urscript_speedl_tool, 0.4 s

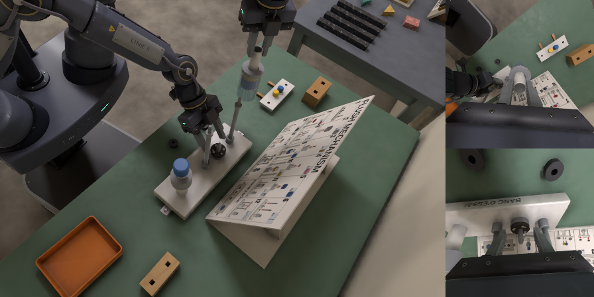R 52 685 426, 44 83 -35, 63 0 78, 55. L 137 479 565, 0 100 0, 98 0 21, 25. Base. Camera 758, 9 86 51, 99 -11 0

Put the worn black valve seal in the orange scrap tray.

speedl(in_tool([-0.013, 0.003, 0.050, 0.00, 0.00, 0.00]), a=5) # right
rq_move(127) # right
speedl(in_tool([0.000, 0.000, 0.000, 0.00, 0.00, 0.00]), a=5) # left
rq_move(218) # left
set_base([0.000, 0.000, 0.000])
